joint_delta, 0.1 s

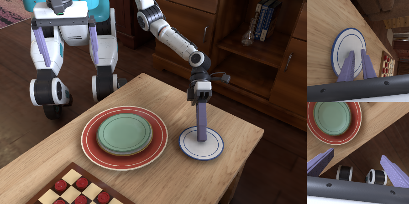R joints 91 0 -93 79 -88 87 -101, 434 71 678, 0 0 -100, 0 -100 0, 128. L joints 9 16 25 69 55 -43 32, 583 451 461, 82 -11 -56, 56 -7 83, 17. Torso joints 123. Camera 1153 229 1115, -75 9 -65, 11 99 1

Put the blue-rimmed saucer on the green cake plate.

R500499500499500500500500 L472509509521516481493501
